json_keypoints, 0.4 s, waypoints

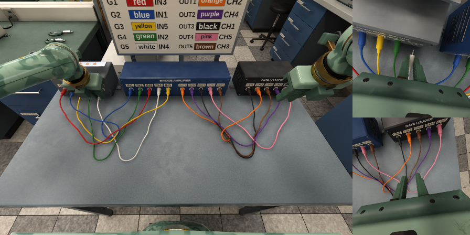R 465 -320 153, 35 0 -94, 1 -100 0, 23. L 574 301 50, 34 0 -94, 1 -100 0, 12. Base. Head 0 53. Camera 153 0 471, 60 0 -80, 0 -100 0
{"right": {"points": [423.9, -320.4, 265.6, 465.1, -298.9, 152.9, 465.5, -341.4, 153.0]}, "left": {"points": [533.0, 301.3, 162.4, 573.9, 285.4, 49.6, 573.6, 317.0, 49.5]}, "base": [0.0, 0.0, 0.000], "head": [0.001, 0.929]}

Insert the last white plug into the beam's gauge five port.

{"right": {"points": [423.9, -320.4, 265.6, 465.1, -298.9, 152.9, 465.5, -341.5, 152.9]}, "left": {"points": [548.4, 302.0, 163.8, 589.2, 292.0, 50.9, 589.0, 312.0, 50.8]}, "base": [0.2, 0.0, 0.000], "head": [0.003, 0.929]}
